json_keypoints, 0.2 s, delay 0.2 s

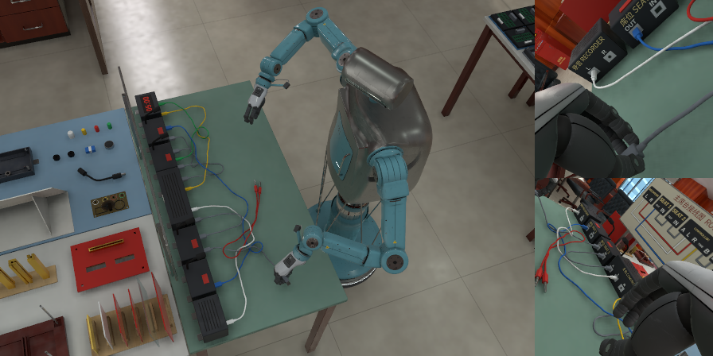R 422 -249 183, 19 23 -96, 62 73 30, 27, tips 16 26 124, 21 68 125, 4 68 125. L 405 394 50, -3 10 -99, -90 -43 -2, 10, tips 15 -33 124, 22 -58 126, 5 -58 125. Base. Camera 659 1059 1795, -13 -53 -84, -98 17 4
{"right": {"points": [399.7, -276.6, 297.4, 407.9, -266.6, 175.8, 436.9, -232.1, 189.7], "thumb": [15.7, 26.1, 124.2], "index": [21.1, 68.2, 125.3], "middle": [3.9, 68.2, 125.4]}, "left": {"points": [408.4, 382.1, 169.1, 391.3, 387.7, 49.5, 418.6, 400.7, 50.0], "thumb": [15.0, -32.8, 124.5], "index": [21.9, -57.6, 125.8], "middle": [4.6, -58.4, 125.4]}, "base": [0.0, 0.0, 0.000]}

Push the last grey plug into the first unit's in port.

{"right": {"points": [399.8, -276.5, 297.3, 407.9, -266.6, 175.6, 437.1, -232.1, 189.6], "thumb": [16.1, 26.1, 124.2], "index": [21.7, 68.4, 125.1], "middle": [3.9, 68.3, 125.5]}, "left": {"points": [421.5, 359.5, 188.7, 413.7, 371.9, 69.2, 433.7, 372.0, 69.6], "thumb": [18.1, -58.5, 114.5], "index": [20.1, -40.5, 118.8], "middle": [4.8, -49.6, 121.5]}, "base": [0.1, 0.0, 0.000]}
